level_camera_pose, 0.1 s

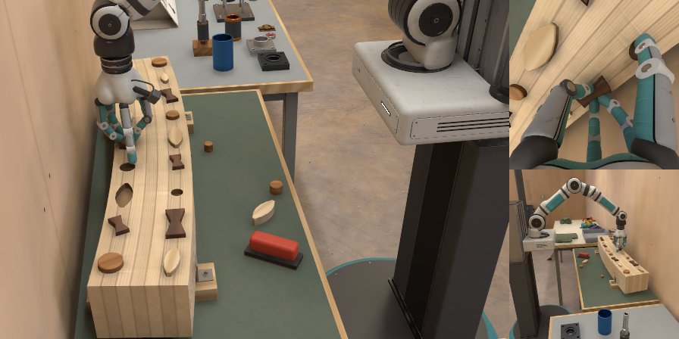R -265 659 1113, 0 100 0, -100 0 3, 13, tips 0 -15 146, 91 -30 145, 8 12 146, -8 11 146, -89 -29 145. Base. Camera 826, 0 56 83, 100 0 0
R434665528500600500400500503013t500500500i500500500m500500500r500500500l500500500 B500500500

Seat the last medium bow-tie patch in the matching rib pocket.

R434666528500600500400500503000t500519488m505485494r496486495l499500500
